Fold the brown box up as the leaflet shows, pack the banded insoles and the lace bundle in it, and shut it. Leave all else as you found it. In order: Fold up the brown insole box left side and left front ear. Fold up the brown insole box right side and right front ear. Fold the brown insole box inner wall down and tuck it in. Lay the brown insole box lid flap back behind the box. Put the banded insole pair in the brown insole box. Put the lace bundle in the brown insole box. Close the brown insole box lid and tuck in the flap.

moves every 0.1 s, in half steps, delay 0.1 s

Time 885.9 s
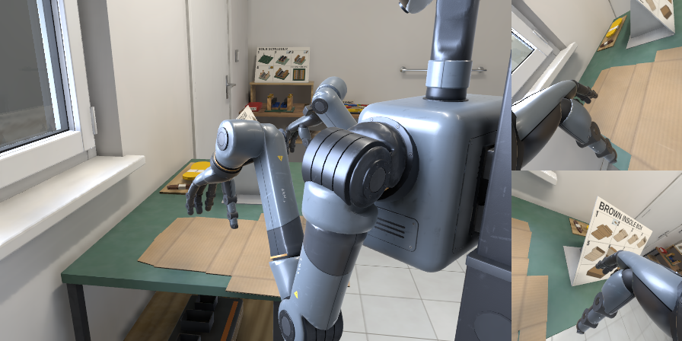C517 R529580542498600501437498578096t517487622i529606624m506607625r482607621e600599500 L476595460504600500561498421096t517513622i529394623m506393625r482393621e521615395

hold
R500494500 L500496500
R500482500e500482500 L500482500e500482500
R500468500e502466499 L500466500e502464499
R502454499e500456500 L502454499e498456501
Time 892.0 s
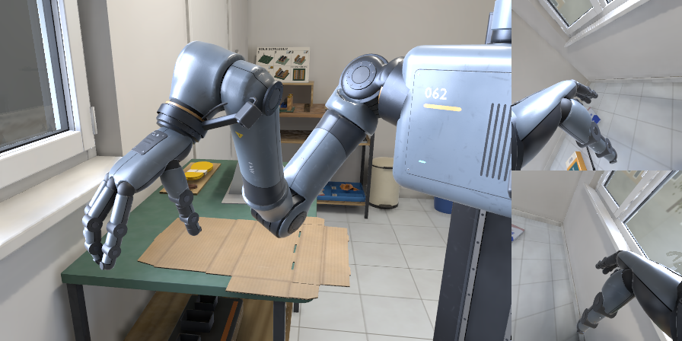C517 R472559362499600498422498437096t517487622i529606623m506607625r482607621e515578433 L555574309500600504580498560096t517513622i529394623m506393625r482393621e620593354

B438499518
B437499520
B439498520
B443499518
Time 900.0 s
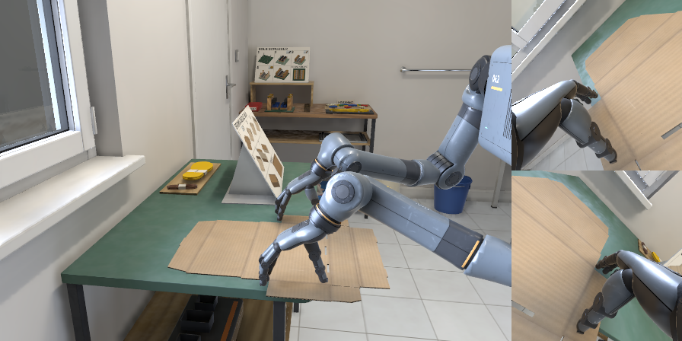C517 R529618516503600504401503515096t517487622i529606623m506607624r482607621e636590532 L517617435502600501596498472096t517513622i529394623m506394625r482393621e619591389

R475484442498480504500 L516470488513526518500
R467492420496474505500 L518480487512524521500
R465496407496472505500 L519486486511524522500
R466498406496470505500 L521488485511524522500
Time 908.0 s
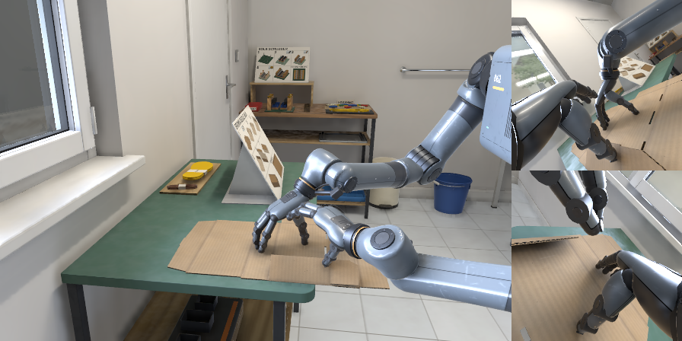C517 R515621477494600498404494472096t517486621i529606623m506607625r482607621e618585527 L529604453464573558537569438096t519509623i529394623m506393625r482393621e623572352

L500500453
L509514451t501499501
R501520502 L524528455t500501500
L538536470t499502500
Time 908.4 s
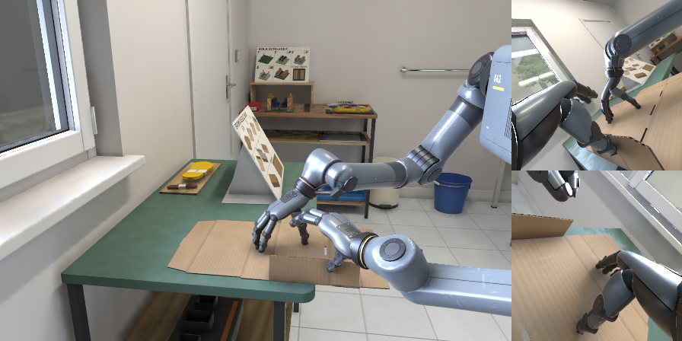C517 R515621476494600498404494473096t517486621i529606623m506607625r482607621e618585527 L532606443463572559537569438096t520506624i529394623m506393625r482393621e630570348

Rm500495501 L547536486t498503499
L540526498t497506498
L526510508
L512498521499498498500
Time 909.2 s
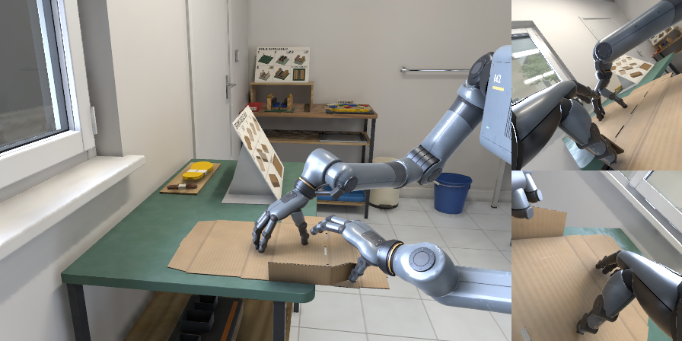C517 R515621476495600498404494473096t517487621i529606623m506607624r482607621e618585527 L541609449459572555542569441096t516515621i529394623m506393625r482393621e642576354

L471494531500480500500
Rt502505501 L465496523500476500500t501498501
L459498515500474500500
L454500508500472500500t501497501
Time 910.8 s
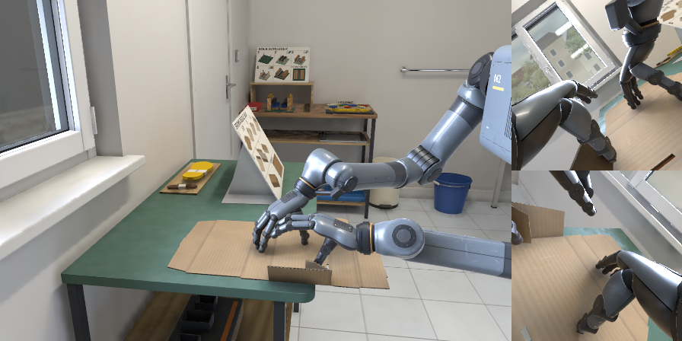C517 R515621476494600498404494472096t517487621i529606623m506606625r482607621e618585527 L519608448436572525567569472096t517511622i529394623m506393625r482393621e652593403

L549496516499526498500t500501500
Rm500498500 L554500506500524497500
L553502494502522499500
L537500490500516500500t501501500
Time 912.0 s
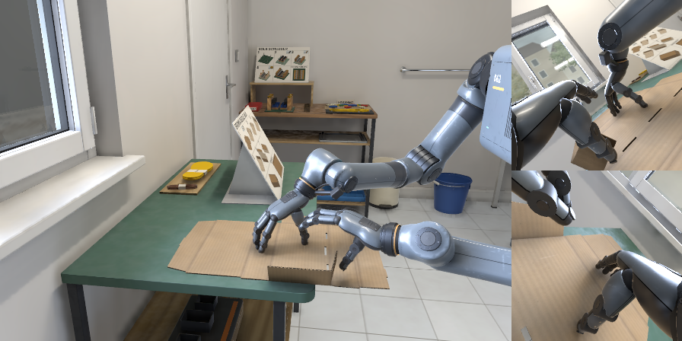C517 R515621476495600498404494472096t517487621i529606623m506607625r482607621e618585527 L535606451444572540559569458096t517513622i529394623m506393625r482393621e655587377

Rm500499501 L497498502
R501510502 L495482514498500497500
R502496503 L489466525494500492500
R507480513498500504500 L481462538492500486500
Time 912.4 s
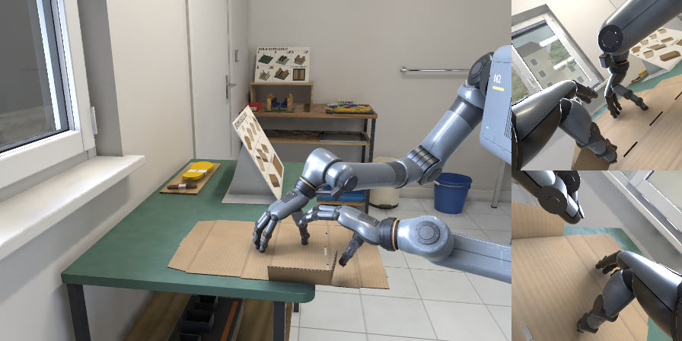C517 R515621477495600498404495472096t517489621i529606623m506607625r482607621e618585527 L534604453445574539560568457096t517513622i529394623m506393625r482393621e654587376

R517466527497500507500t500500501 L475468548488500479500
R534468554497498512500t499497500m500501499 L470484551482502476500
R545474576493496517500t499496500 L463504551481502474500
R549478585491496519500t499497500 L459520549482502471500
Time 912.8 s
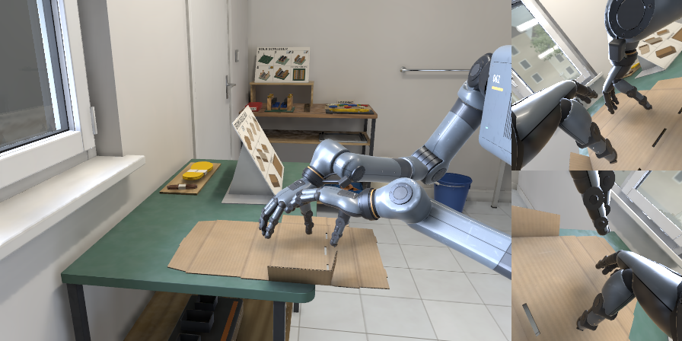C517 R522614487486599494405485471096t518489622i529606623m506606625r482607621e630587536 L528601464460587529571549449096t517513622i529394623m506393625r482393621e626587371

R551478587492494520500 L460526547482502471500
R555480586494494519500 L459534542482502471500
R558480584494496519500 L459540539482500471500
R555484579492494520500 L463544537480500472500
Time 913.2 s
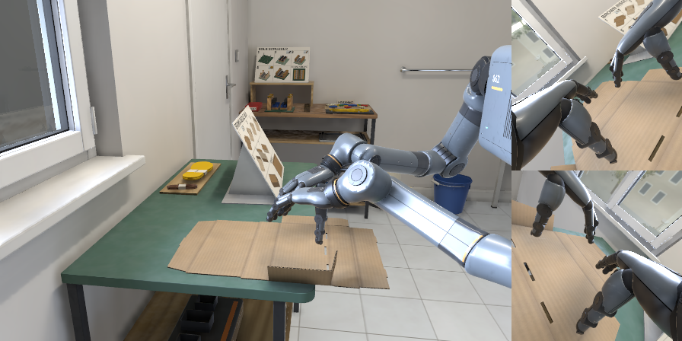C517 R533609506471595489410469469096t517487622i529606623m506607625r482607621e651585549 L520610473481597516579525443096t517513622i529394623m506393625r482393621e604584380

R550488572491494521500 L466546535480500472500
R543492560488492524500 L471548528485500476500
R538496549487490527500 L478548521489500481500
R534502537487490527500 L488540511493500490500
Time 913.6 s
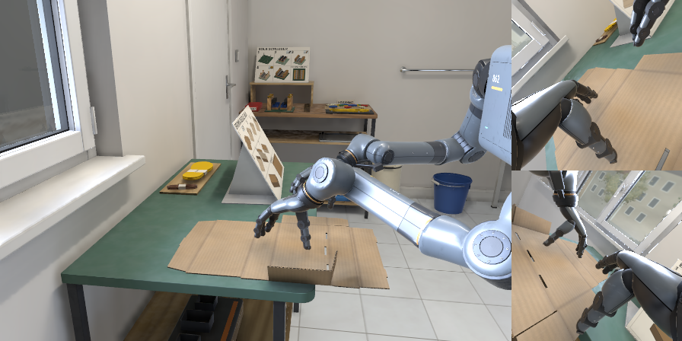C517 R543606519455587479420450467096t517487622i529606623m506607624r482607621e669575560 L514621479500600504581502441096t517513622i529394623m506393625r482393621e593581392

R531508529486490528500 L496530505
R528510524484488529500 L498522501
R525512521482488530500 L500520500
R522514526482490530500e460420554 L498520501
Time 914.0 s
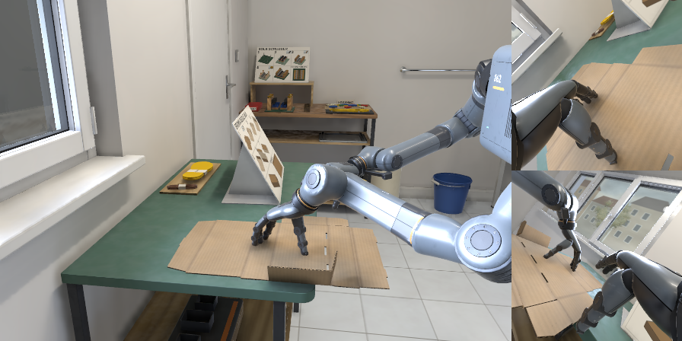C517 R550607524439571465437430468096t517487622i529606623m506607624r482607621e670555576 L514624480500600503581502441096t517514621i529394623m506394624r482393621e592580393

R520512528484490529500
R520514520482488530500 Lt500497501m500498500
R516518515482488530500 Lm500497500
R510522507481488528500 Lt500496501
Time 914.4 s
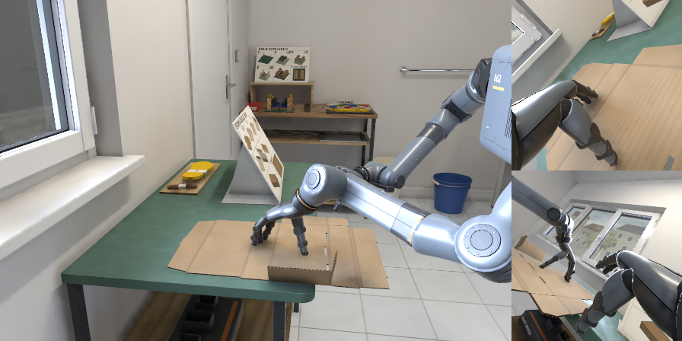C517 R554609529428550452457414473096t517487622i529606623m506607624r482607621e664551578 L513624480500600503581502442096t517515621i529394623m506394624r482393621e592581394

R506526501480490530500
R498526494480492527500 Lt501495502m500497501
R491524487480492524500
R479518478484494519500 Lt501494502m500496500
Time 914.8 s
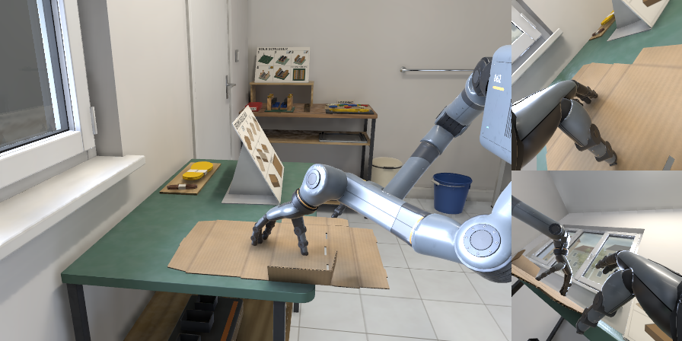C517 R555613528423526441479403485096t517487622i529606623m506607624r482607621e657564572 L514624480499600503581502442096t516515621i529394623m506394625r482393621e592581394

R470510470488496514500 Lt501494502m500496500
R471504474493498510500
R477502482495498506500 Lt502493502
R484502492
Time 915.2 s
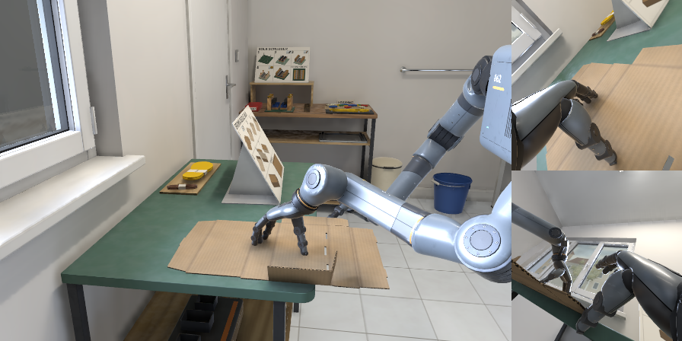C517 R550614522423515438488401491096t517487622i529606623m506607624r482607621e650571566 L514624480500600503581502441096t516514621i529394623m506393625r482393621e592581394

hold
Lt502493502
R497500500 Lt502492502
hold
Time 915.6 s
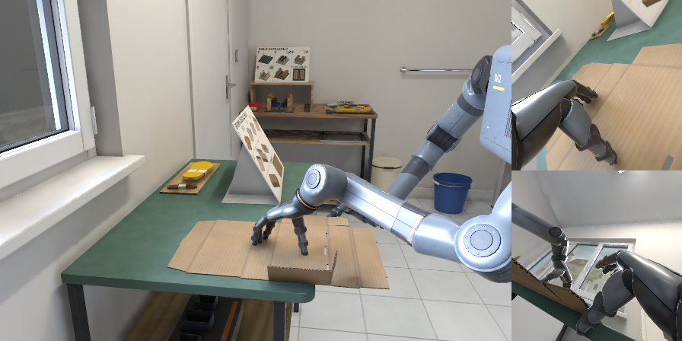C517 R549613522423515438488401491096t517486622i529606623m506607624r482607621e649571566 L514624480500600503581502441096t516514621i529394623m506393625r482393621e592581394

hold
Lt502492502
Rt501502501 Lt502491502
hold
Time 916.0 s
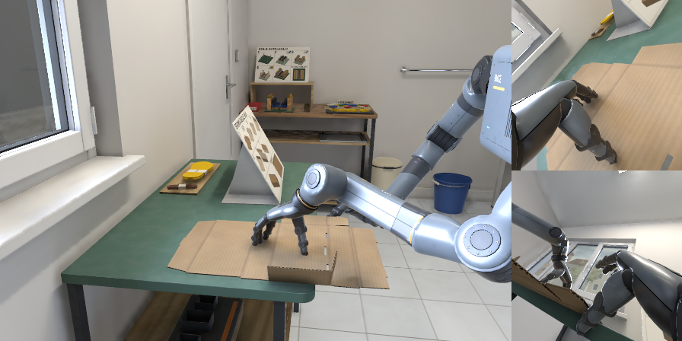C517 R549613522423515438488401491096t517486622i529606623m506607624r482607621e650571566 L514624480500600502581501441096t517513621i529394623m506392624r482393621e592580394

Lt502493502m500499500
Re510510490 Lt502495501
Re522524476
Re528532467 Lm500500501
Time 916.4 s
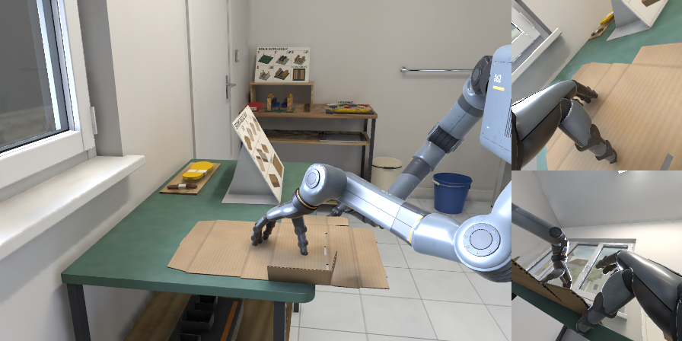C517 R549613522423515438488401491096t517487622i529606623m506607624r482607621e652574564 L514624480500600502581501441096t517513621i529394623m506392624r482393621e592580394

Re526532464 Lt502495501
Re522532462 Lm500501501
Re521530460
R494500499e517526465
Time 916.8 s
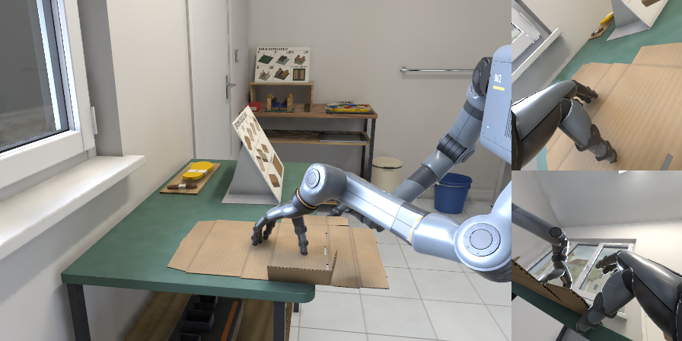C517 R549613521423515438488401491096t517487622i529606623m506607624r482607621e657581555 L514624480500600502581501441096t517513621i529394623m506392625r482393621e592580394

R490490497e512514479
R489484495500500497500e510502493 Lm500501500
R489482495504500495500 Lm500502500
R491480494505500494500
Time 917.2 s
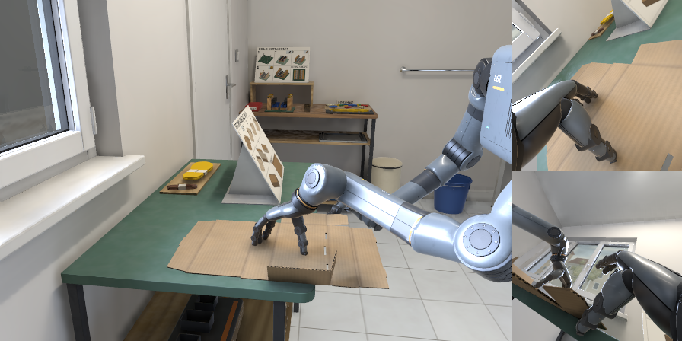C517 R548610521423518438486402489096t517485621i529606623m506607624r482607621e660582553 L514624480500600502581501441096t517513621i529394623m506392624r482393621e592580394

R490476493507500493500t501503501 L499520498
R490472490507500490500t501504501
R489472485507500490500
R488472479511500487500t500505502 Lm500503501
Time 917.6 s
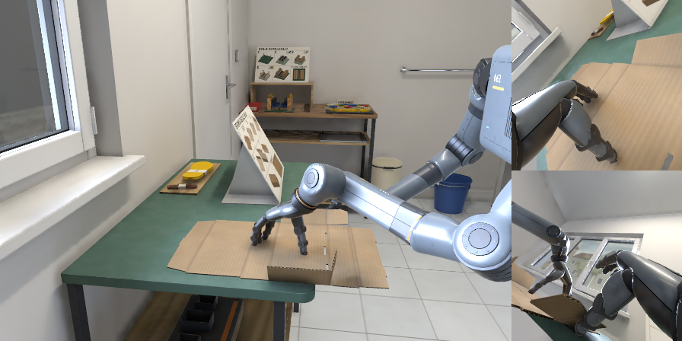C517 R547605519425525439480403485096t518485621i529606623m506607624r482607621e662579556 L513624480501600502581501441096t518513621i529394623m506392624r482393621e592580394

R483474470515500479500
R481476464518500477500t500506502 Lt501495501m500503502
R481480460518500477500
R481486457516500478500t501508503 Lm500504502
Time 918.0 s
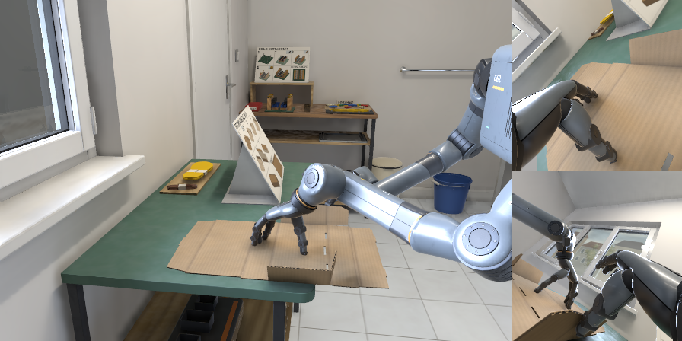C517 R544600511431546444464411472096t516484621i529606623m506607624r482607621e665574562 L513624480500600502581501441096t518513621i529394623m506392624r482393621e592580394

R482494459516500478500t502508503
R485500462515502479500 Lt500495501
R486506463513502483500t503507502
R485510469511500485500t503506502 Lm500504501
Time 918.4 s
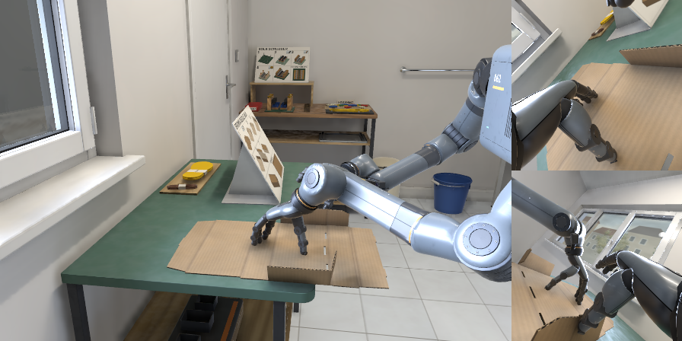C517 R541600503439562451451422462096t516488622i529606623m506607624r482607621e661571565 L513624480500600503581501441096t517513621i529394623m506392625r482393621e592580394

R486512473509500486500
R488514477507500490500t503503501
R492514481 L502520499
R493512487t503501501 Lm500505501
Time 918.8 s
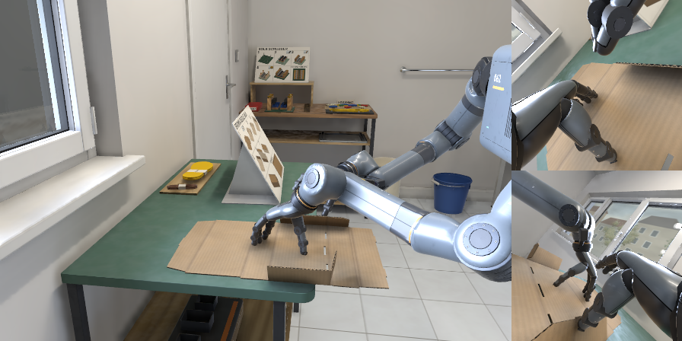C517 R539603498444569455446428457096t517490623i529606623m506607624r482607621e656570567 L513624480500600502581501441096t517513621i529394623m506392625r482393621e592580394

R494510492
Rt502501500
Rt503501500
R499502508t503500500
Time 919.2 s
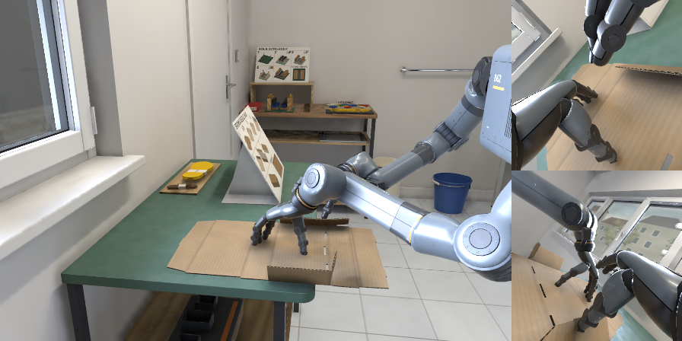C517 R539603497444569455446428457096t516489622i529606623m506607624r482607621e655571566 L513624480500600502581501441096t517513621i529394623m506392625r482393621e592580394

R502494520
R507492534 Lm500506501
R516498545t502499500
R522508548t501498499
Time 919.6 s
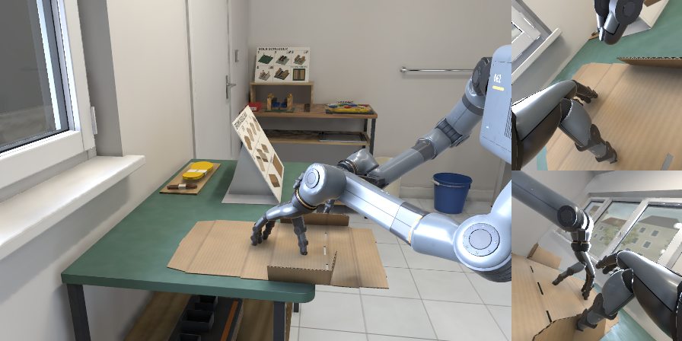C517 R541601504444569455446428457096t519489622i529606623m506607624r482607621e659567570 L513624480500600502581501441096t517513621i529394623m506392624r482393621e592580394

R531522537
R540532521t500499499
R546538506t499499500 Lm500507501
R544534493t498499500
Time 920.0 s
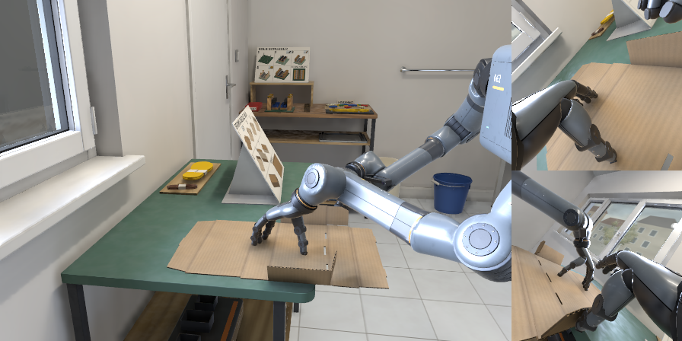C517 R549606509444569454446427458096t519488622i529606623m506607624r482607621e665565570 L513624480500600502581501441096t517513621i529394623m506392624r482393621e592580394

R527518483 Lt500495501
R507502475500502500500
R495496469502506499500
R487492465499510498500
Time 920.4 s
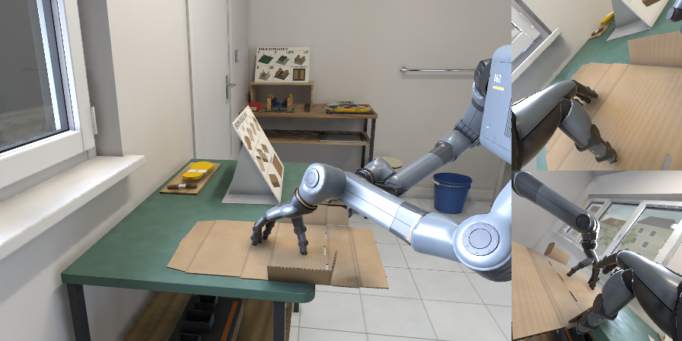C517 R554609505443569455445427458096t517487622i529606623m506607624r482607621e671568566 L513624480500600502581501441096t517513621i529394623m506393624r482393621e592580394

R479492464499514498500
R470494470500518500500
R465496476500520500500t501502501
R460496482500524500500
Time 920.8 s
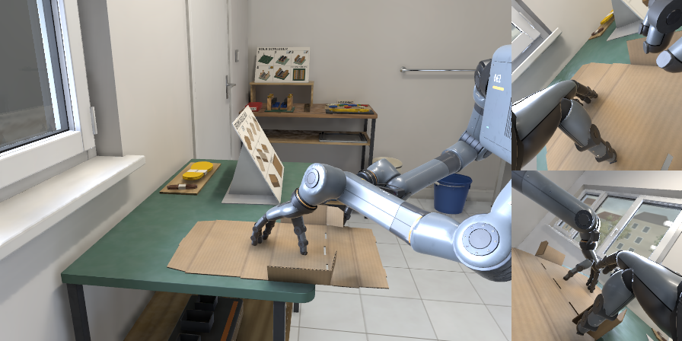C517 R548607497438569463440428466096t516486621i529606623m506607624r482607621e673578554 L514624480500600502581501441096t517513621i529394623m506393624r482393621e592580394

R457496492500526500500
R456498500500528500500 L500520497
R454498508500530500500t501502501 Lt501495501
R456500517500532500500 Lm500506502
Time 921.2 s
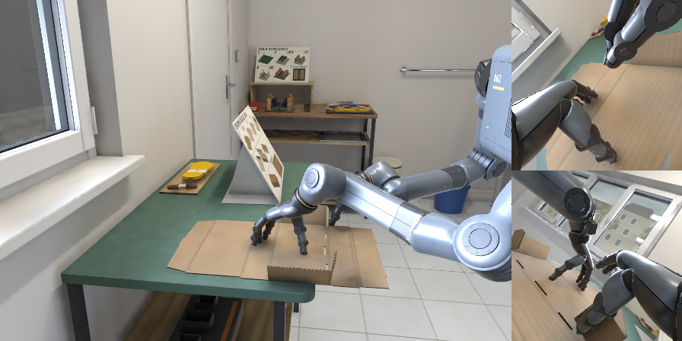C517 R540606497432569475435428478096t517486622i529606623m506607624r482607621e672586541 L513624480500600502581501441096t517513621i529394623m506393624r482393621e592580394

R462502525500532500500t500502501
R468506528500530500500
R475508530500526500500
R483508527502522499500
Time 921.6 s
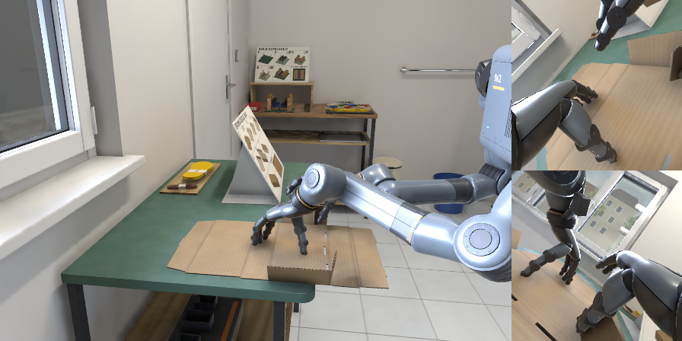C517 R532607504428569492431428495096t518488622i529606623m506607624r482607621e670593514 L514624480500600503581501441096t517513621i529394623m506393625r482393621e592580394

R488504521502516499500t499501500
R491504511500510500500
R495502504t498500500
R504500492501496502500
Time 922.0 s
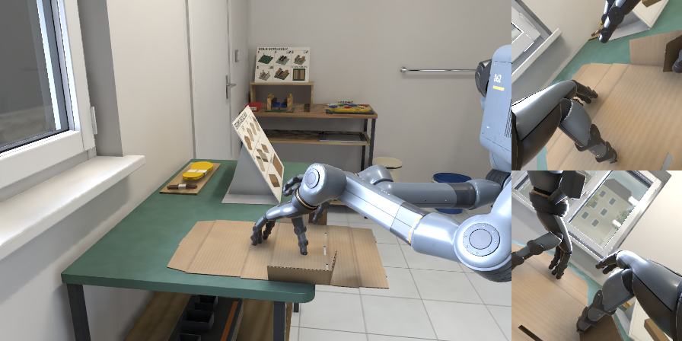C517 R530607507428569499431428501096t517488622i529606623m506607624r482607621e668593506 L514624480500600503581501441096t517513621i529394623m506393625r482393621e592580394

R514498475501486502500
R527496468500478500500t499499499 Lm500506501
R540496471499474498500
R549498479499474498500t500498499
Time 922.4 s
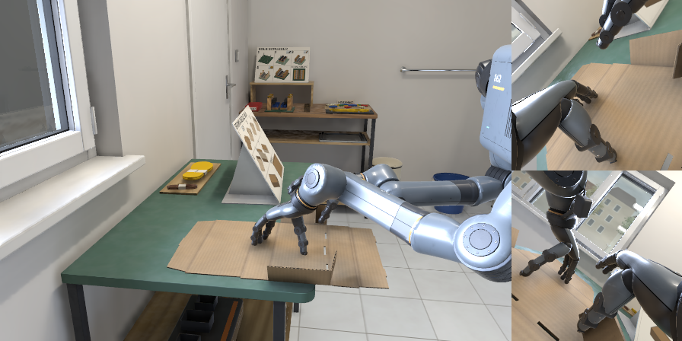C517 R535606501428569491432427492096t516489622i529606623m506607624r482607621e672592513 L513624480500600503581501441096t517513621i529394623m506393625r482393621e592580394

R553498491500478500500
R543498498500484500500t501499500
R520502500499492498500 Lt500495501
hold
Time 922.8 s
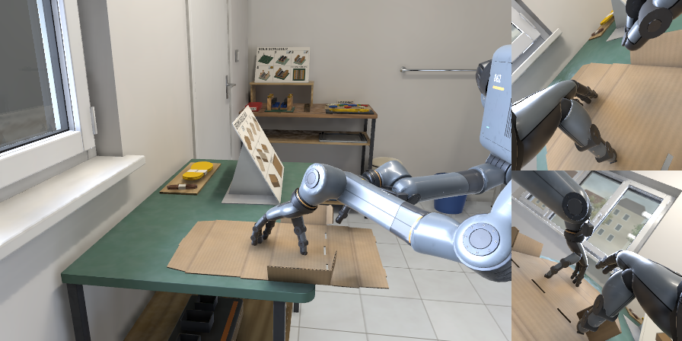C517 R546605499430569480433428483096t517487621i529606623m506607624r482607621e681587530 L513624480500600503581501441096t517513621i529394623m506393625r482393621e592580394

hold
hold
Lm500505501
hold
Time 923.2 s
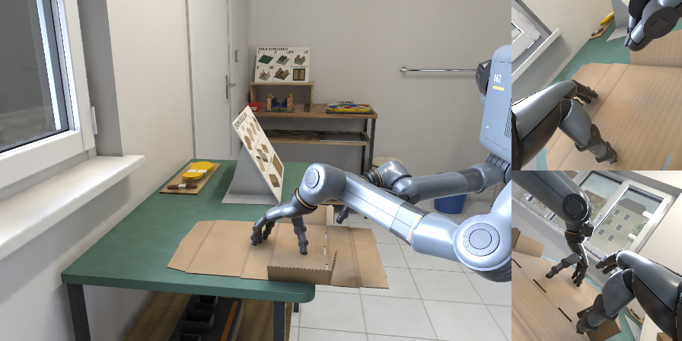C517 R546605499430569480433428483096t517487622i529606623m506607624r482607621e681587530 L513624480500600503581501441096t517513621i529394623m506393625r482393621e592580394

R494502502
hold
R496504501
hold
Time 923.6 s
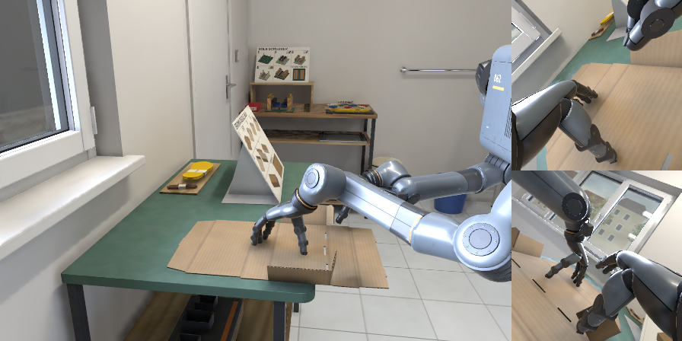C517 R546605499430569480433428483096t517487622i529606623m506607624r482607621e680587531 L513624480500600503581501441096t517513621i529394623m506393624r482393621e592580394

hold
hold
hold
hold
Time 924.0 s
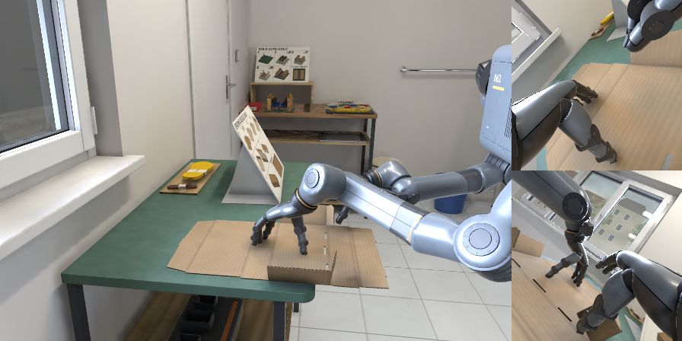C517 R546605499430569480433428483096t517487622i529606623m506607624r482607621e680587531 L513624480500600503581501441096t517513621i529394623m506393624r482393621e592580394

R519496496499498506500t500512502i499491501m500495500r500496500 L499514498
R545492490497494512500t500517502i499485501m500490500r501490500 L500506500
R568492481494492519500t500518501i499484501m500488500r501488500 L499496498500502500500
R583496475490492524500t500513500i499487500m500488500r501488500 L496486498500506500500m500504501
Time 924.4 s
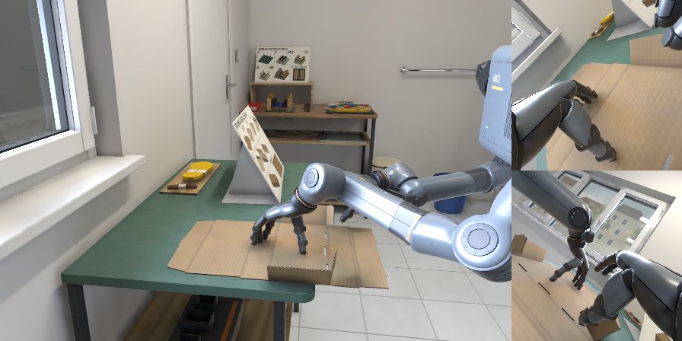C517 R555604496425562476440422482076t517502624i528592624m506598624r483598621e690584527 L513623480501600502580501441096t517510622i529394623m506396625r482393621e592580394

R582508470487492527500t500512500i499487500m500488500r501488500 L491482491503512500500t500500501m500500501
R575524468484492526500t500509500i499487500m500488500r501488500 L485486486503520500500t500503500m500496499
R568544468480490527500t500509500i499495500m500488500r501488500 L479494481500528500500t500504500
R562558470478492528500i500495500m500488500r501488500 L478500479500532500500m500497499
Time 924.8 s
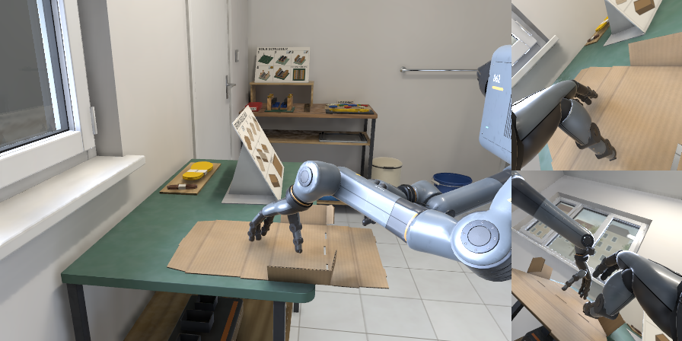C517 R572607489416543465458410489050t517514623i526578625m506584625r484583621e701578519 L511621477501600503571501429096t517511622i529394623m506395625r482393621e588577390

R560562471478492528500m500495500r500495500 L478502479500534500500
R558562471477492526500t500502500m500495500r500495500 L478500479500534500500
R539556472481494521500t500504500i500497500m500499500r500498500 L476500478500532500500
R513548473487496517500t499500500i500499500m500498500 L478500479500532500500
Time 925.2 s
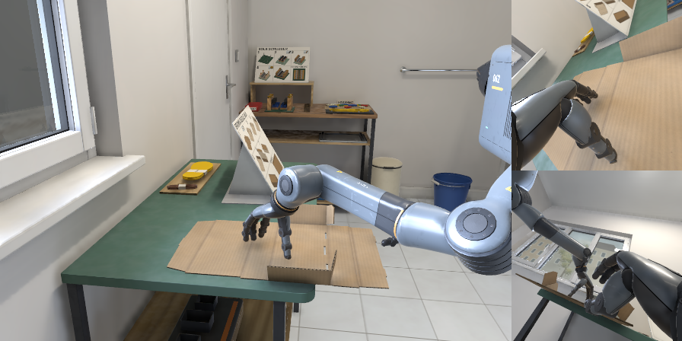C517 R583619483412519457477403502041t517518623i526575624m506576625r485576621e697581516 L506621473501600502550501414096t517513622i529394623m506393625r482393621e582570386

R483532473t500505500i500497500m500498500 L476500480502532499500
R461518474498498501500t500499500i500501500m500499500e456526504 L478500479502532499500
R454508474i500501500e459522515 L484500485500528500500
R459504478t500498500e463518514 L489500491500520500500
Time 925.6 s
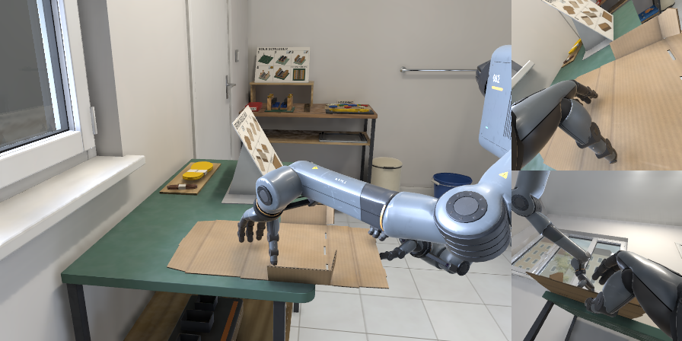C517 R577624477412514455481402505039t517519623i526574624m506575624r485575621e687587516 L502621469502600502529501404096t517513622i529394623m506393625r482393621e577565386

R476502488e479510508 L493500497500510500500
hold
hold
Rt500503500i500498500m500497500r500497500
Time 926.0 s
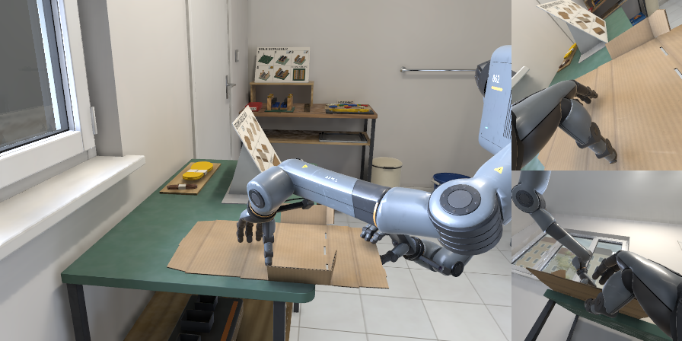C517 R574624475412515455481402505040t517518623i526575625m506575624r485575621e685588517 L501621468502600502524501403096t517513622i529394623m506393625r482393621e576564387

R500500500t500508500i499492500m500492500r501491500
Rt500512500i499489500m500488500r501488500
Rt500511500i499489500m500488500r501488500
Rt500510500i499489500m500489500r501494500
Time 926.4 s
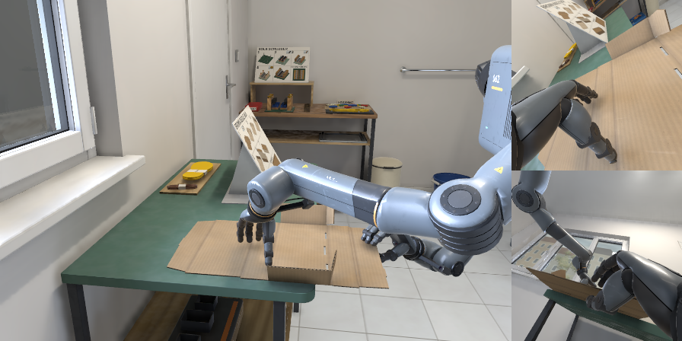C517 R574624475412515455481402505019t517529624i525565625m506564625r486564621e685588517 L501621469502600502524501403096t517513622i529394623m506393625r482393621e576564387

Rt500505500i500495500m500495500r501494500
Rt500503500i500495500m500497500
Rt500499500i500499500
Rt500506498i500495499m500497499
